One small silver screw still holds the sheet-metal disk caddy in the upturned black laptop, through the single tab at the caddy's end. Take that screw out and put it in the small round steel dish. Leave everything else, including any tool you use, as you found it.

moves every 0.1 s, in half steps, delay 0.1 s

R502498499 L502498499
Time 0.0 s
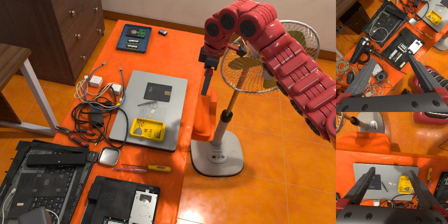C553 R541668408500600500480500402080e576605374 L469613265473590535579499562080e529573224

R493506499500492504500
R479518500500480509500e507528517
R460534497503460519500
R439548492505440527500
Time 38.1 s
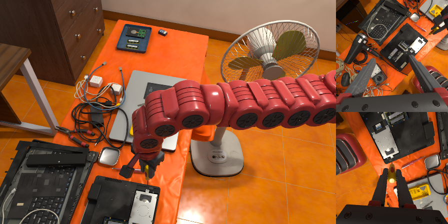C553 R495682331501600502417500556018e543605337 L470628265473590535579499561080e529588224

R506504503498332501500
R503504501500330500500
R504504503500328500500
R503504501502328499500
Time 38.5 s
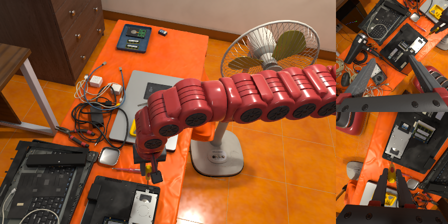C553 R495682331499600501403499475018e544601338 L470628265474590535579499561080e528588224

R503504501500328500500
R504504503500328500500
R503504501500328500500
R505504502501328502500
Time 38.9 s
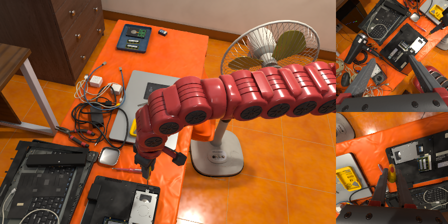C553 R495682331498600500459499409018e544601339 L470628265474590535579499561080e528588224

R503504501501328502500
R504504503501328502500
R501504502500328500500
R503504501501328502500
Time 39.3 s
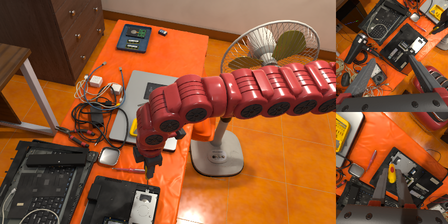C553 R495682331498600499545499411018e544600340 L470628265474590535579499561080e528588224

R503504501501328502500
R503504501501328502500
R498504501500328500500
R498504501500328500500
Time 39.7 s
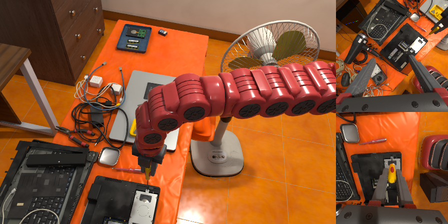C553 R495682332499600498598500480018e544601340 L470628265474590535579499561080e528588224

R502504499501328502500
R501502497501338502500
R504496498501378502500
R502492499500436500500
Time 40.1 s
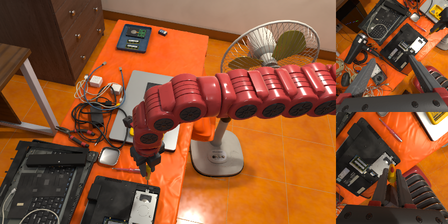C553 R495682331501600498577500564018e542600339 L470628265474590535579499561080e528588224

R503490501500518500500
R504490500500588500500
R505492502500636500500
R505496502500658500500
